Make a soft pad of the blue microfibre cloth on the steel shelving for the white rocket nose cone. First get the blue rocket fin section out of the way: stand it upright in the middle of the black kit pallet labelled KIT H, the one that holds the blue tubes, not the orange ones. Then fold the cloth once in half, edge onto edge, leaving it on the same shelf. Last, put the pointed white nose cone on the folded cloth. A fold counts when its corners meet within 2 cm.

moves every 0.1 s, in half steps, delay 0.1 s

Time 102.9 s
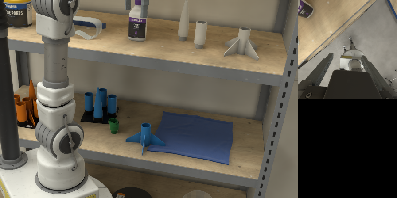C528 R494582542500600500555500417080e449559483

hold
R500502500
R500508500e500508500
R500516500e500516500
R500522500e500524500
R500528500e500530500
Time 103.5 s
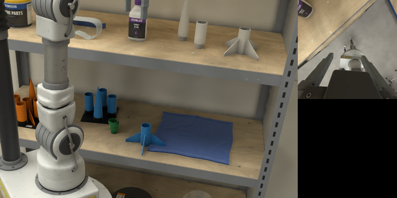C528 R494584542500600500555500417080e449561483

R500536500e500538500
R500544500e498542500
R500552500e497544497
R500554500e497542495
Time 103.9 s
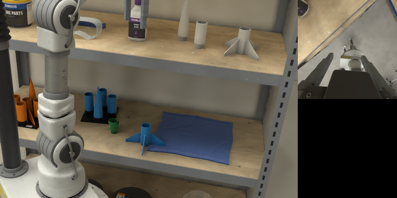C528 R494592542500600500555500417080e449568483

R500546500e499542498
R500540500e500542500
R500540500e500542500
R500542500e500542500
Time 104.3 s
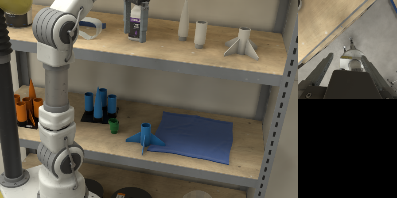C528 R494602542500600500555500417080e449577482

R500542500e500542500
R500540500e500542500
R500542500e500542500
R500542500e500542500
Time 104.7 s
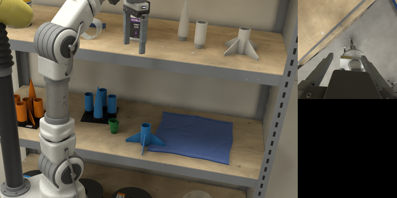C528 R494611542500600500555500417080e449586482

R500538500e500542500
R500540500e500542500
R500542500e500542500
R500542500e500542500
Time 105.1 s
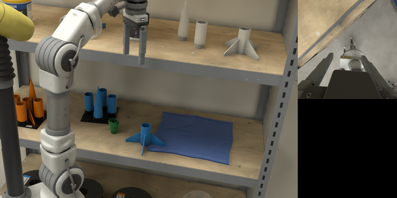C528 R494620542500600500555500417080e449595482

R500544500e498542500
R500542500e500542500
R500540500e500542500
R500540500e502542500
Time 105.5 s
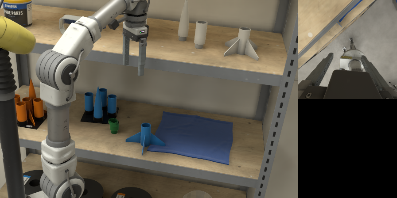C528 R494629542500600500555500417080e449604482

R500542500e500542500
R500540500e500542500
R500542500e500542500
R500542500e500542500
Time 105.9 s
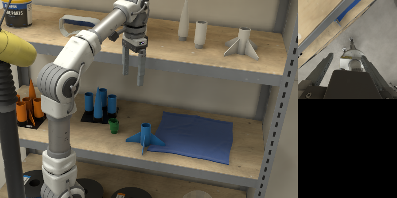C528 R494638542500600500555500417080e449613482

R500544500e500542500
R500542500e500542500
R500540500e500542500
R500540500e500542500
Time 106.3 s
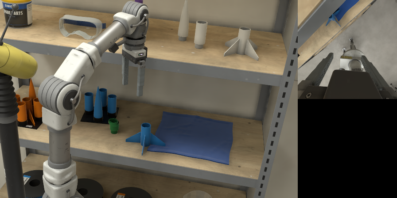C528 R494647542500600500555500417080e449622482

R500542500e500542500
R500544500e500544500
R500544500e500544500
R500542500e500544500
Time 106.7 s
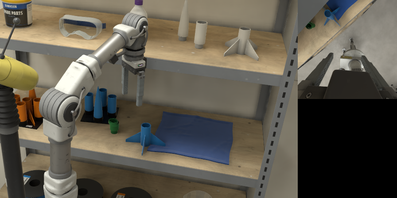C528 R494656542500600500555500417080e449631482

R500540500e502542500
R500534500e503542503
R500526500e505538505
R500520500e503528503
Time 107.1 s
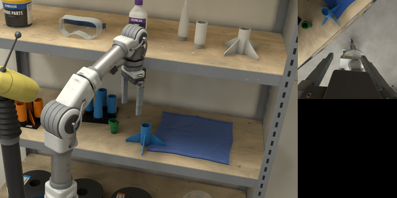C528 R494664542500600500555500417080e449640482

R500512500e500514500
hold
hold
R503510503502496499500
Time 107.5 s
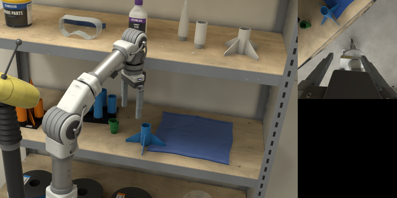C528 R494667542500600500555500417080e449644483

R508520508507490496492
R511534513513484491500
R510542517517478490494
R509550521519476488500
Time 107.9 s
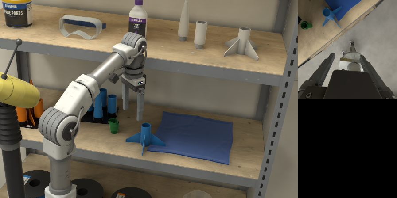C528 R496671544503600505561502421072e447644480

R513556522520474486494
R511556523520474486500
R513556524520474486495
R512554526520474486500
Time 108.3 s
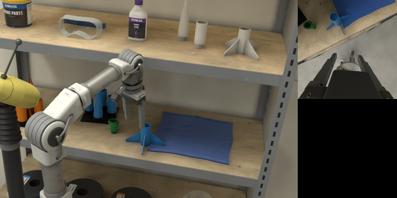C528 R498682549509598520575507434060e439644473

R512554528520474486494
R512554528519474488500
R512554526519474488494
R513554524520474486500
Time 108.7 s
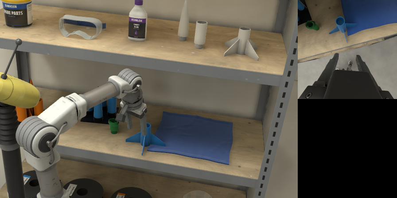C528 R501694554513592536587507451049e436645469

R511552521522474487494
R511552521520474486500
R511552521519474488496
R509546521517476488500
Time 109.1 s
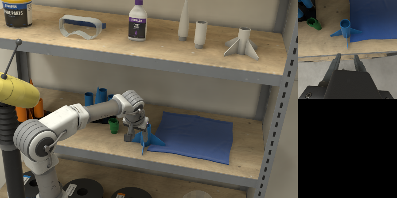C528 R503705559512585552595505469037e436646465

R508538516515480489500
R503528511510486492500
R502516509507490496500
R501506504
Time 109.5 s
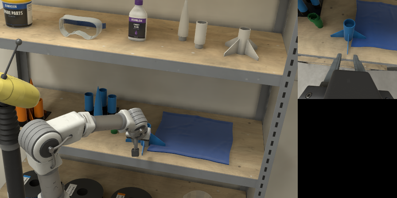C528 R505713563510578562599500484033e439645465

R500502502502498500503
R500502500500500500500
R500502500500500500496
R500500500
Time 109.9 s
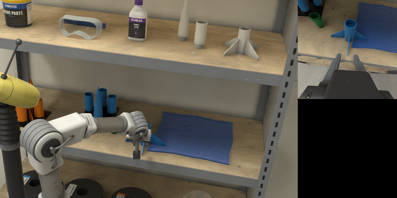C528 R505714564509577564599500486036e439645465

hold
hold
hold
R500512510
R501526521
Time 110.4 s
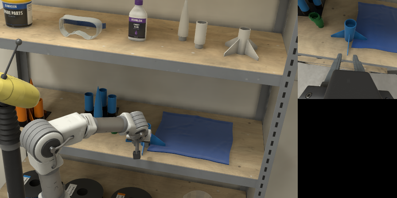C528 R505714564509576564599500486032e439645465

R504534528
R506532528
R506534528
R508534527
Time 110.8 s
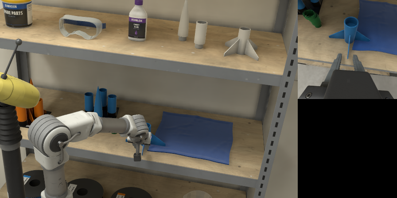C528 R506721570509577564599500486032e443644470

R505528522
R504522517
R502512509
hold
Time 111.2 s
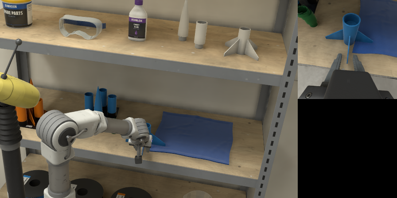C528 R507727574509577564599500486032e447644475

hold
R500500500500502500468
hold
R500500500500500500500
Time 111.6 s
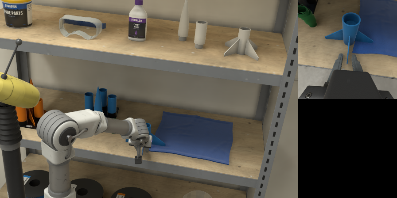C528 R507727574509577564599500486017e448644476

hold
hold
hold
R500480500
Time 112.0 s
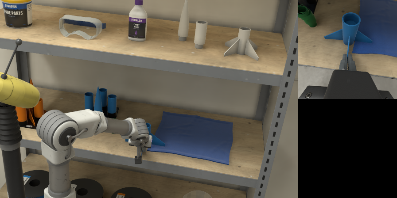C528 R507727574509577564599500486002e448644476

R500454500
R496426509500498500500
R489414526502494500500
R480432557504488501500
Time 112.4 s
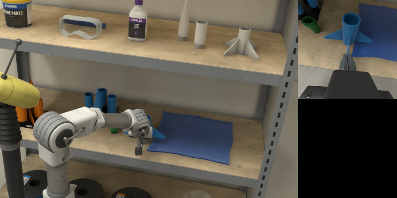C528 R506716575508577564599500487002e446644474

R471462586506484501500
R465480601508480500500
R463480602510478500500
R461480602510480500500
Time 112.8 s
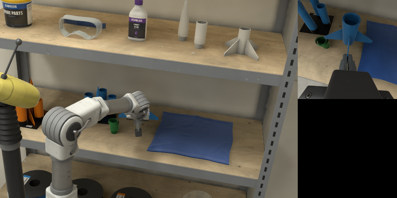C528 R500708593500574567600500500002e450644481

R457478603508480500500
R457478603508480500500
R459482601508478502500
R459484599510478502500
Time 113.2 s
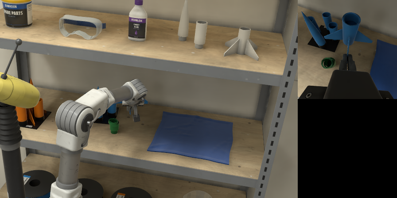C528 R491703615489571570599501515002e456645494

R458484595508478500500
R451484576504472499500
R444490554502466499500
R445494524500464498500
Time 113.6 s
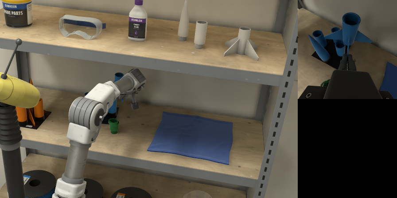C528 R481700633475568569594500534002e462650509

R450496502497462497500
R455496489495466497500
R463498485494472499500
R472500487496480499500
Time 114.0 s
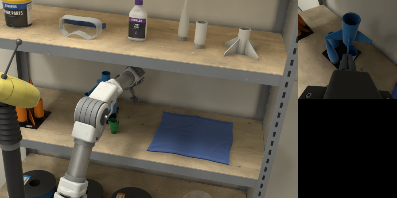C528 R470699633461571559583499556002e465653515

R483500492498486500500
hold
hold
R500500500500500500500
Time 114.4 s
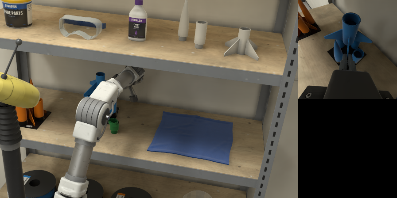C528 R467699632456572554577500563002e466654517

hold
R500504500
R502520499497500497500
R504540499493500494500
R504558501491498494500
R504568501493498494500
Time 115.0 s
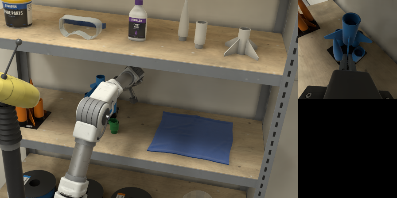C528 R467704631458574552577500563002e466654518

R501572502e497506514
R500570502
R501562502
R504546501
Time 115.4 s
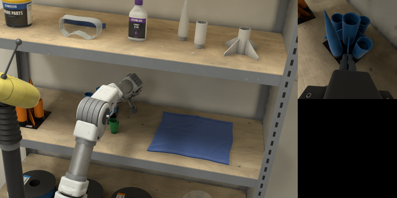C528 R468719632459577549577500564002e466656521

R502530499
R500520500
R500510500
hold
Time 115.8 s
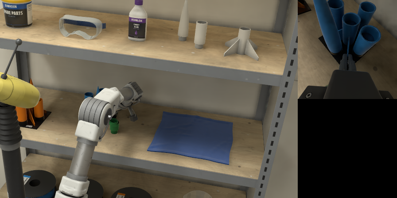C528 R468726632459577549577500564002e467657522

hold
R500502500498500500514
R500502500498500500510
hold
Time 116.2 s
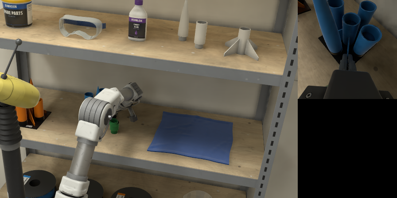C528 R468727632459577549577500564009e467657522

hold
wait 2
R509484490
R520466478500502500504
R540448471500506498500
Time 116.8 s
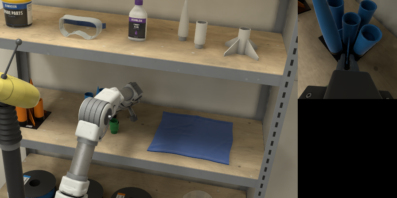C528 R469726631459577549577500564012e467657522

R558446475500512500505
R576464500498522500500
R587490525498532500504
R588506538498536500500
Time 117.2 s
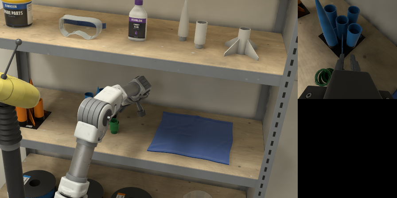C528 R481716627464577552582500557017e468655517

R588508538498538500504
R587508540496538499500
R588506538496538499503
R590504536499538498500
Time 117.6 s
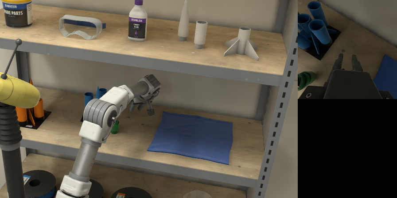C528 R499717636480579558595501532025e471659524

R592506537499538498504
R590508538499538498500
R587508540498538500503
R580508536498534500500
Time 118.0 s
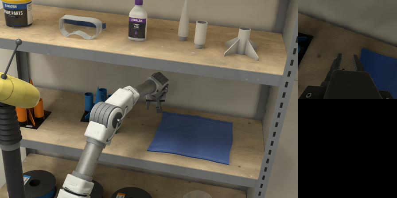C528 R519718644497580560600500505032e475667533

R571508530499530498500
R554506523500524498500
R536504515500516498500
R519504507
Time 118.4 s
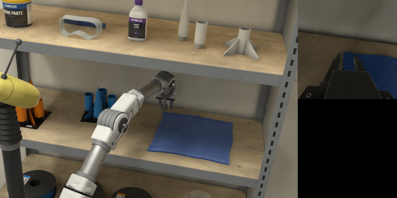C528 R533720651510581558599500483035e480678543

R505502503500502500504
hold
R500498500500500500497
hold
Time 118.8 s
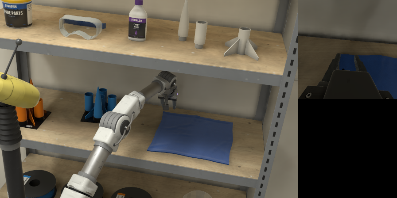C528 R536721651512581557598499480039e481681544

R500500500
hold
hold
hold
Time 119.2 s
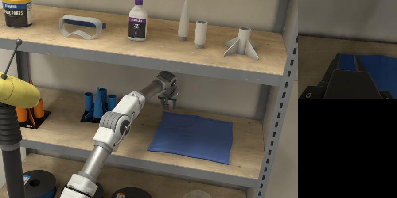C528 R536720651512581557598499480039e481681544

R503516505502502500500
R508532508
R509540506
R505532503
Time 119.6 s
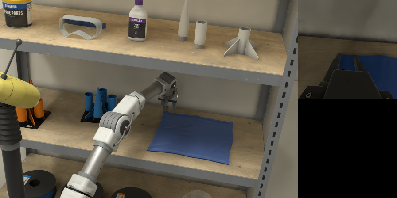C528 R536724652513581558598500479036e481682545

R502518500
hold
hold
R500500500
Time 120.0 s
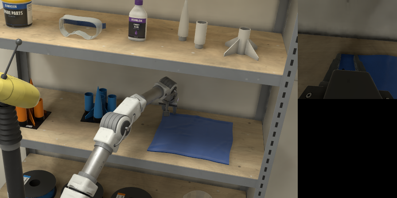C528 R537728653513581558598500479036e482682545

hold
R500504500500502500500
R500506500
R500506500
R502508500500500502490
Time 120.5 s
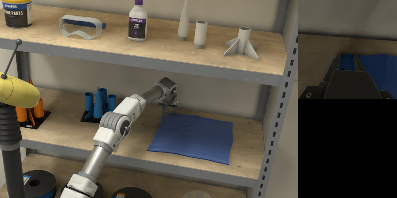C528 R537729653513581558598500478036e481682545

R511508497498500501490
R520510495498500500490
R517508496500500500490
R509508498500500500490
